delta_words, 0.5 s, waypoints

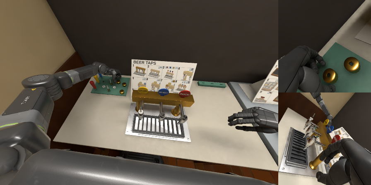R 412 402 128, -36 91 18, -82 -40 41, 26, tips 15 26 124, 24 67 126, 7 68 126, -10 40 66, -21 39 60. L -187 582 577, 8 100 -4, -45 0 -89, 34, tips 15 -13 125, 15 -80 125, 6 -43 75, -10 -41 66, -21 -39 60. Base. Head 7 52. Camera 624, 0 80 60, 100 0 0

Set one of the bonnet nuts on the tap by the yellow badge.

R right 0 open 1t500499500i500499500m500500500r500500500l500500500 L right 1 down 12 near 1 open 1t500500500i500500500m500501500r500500500l501500500 B500500500 E499500
